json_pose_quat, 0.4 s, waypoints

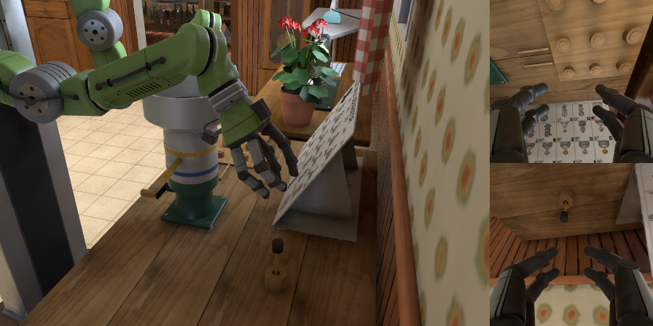R 729 -73 220, 60 -3 -80, 1 100 -3, 38, tips 18 -27 147, 18 27 147, -18 27 146, -18 -27 147. L 438 342 142, 34 0 -94, 0 100 0, 69, tips 19 43 146, 18 -43 146, -18 -43 146, -18 42 146. Base. Camera 924 -623 574, -37 79 -48, 90 43 1
{"right": {"position": [0.729, -0.073, 0.220], "rotation": [0.315, -0.002, 0.949, -0.016], "gripper": 0.038, "thumb": [0.018, -0.027, 0.147], "index": [0.018, 0.027, 0.147], "middle": [-0.018, 0.027, 0.146], "ring": [-0.018, -0.027, 0.147]}, "left": {"position": [0.438, 0.342, 0.142], "rotation": [0.172, 0.002, 0.985, -0.001], "gripper": 0.069, "thumb": [0.019, 0.043, 0.146], "index": [0.018, -0.043, 0.146], "middle": [-0.018, -0.043, 0.146], "ring": [-0.018, 0.042, 0.146]}, "base": [0.000, 0.000, 0.000]}

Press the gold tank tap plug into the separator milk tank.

{"right": {"position": [0.755, -0.093, 0.152], "rotation": [0.340, 0.008, 0.940, -0.006], "index": [0.018, 0.027, 0.146], "middle": [-0.018, 0.027, 0.147], "ring": [-0.018, -0.027, 0.146]}, "left": {"gripper": 0.070, "ring": [-0.018, 0.043, 0.146]}}
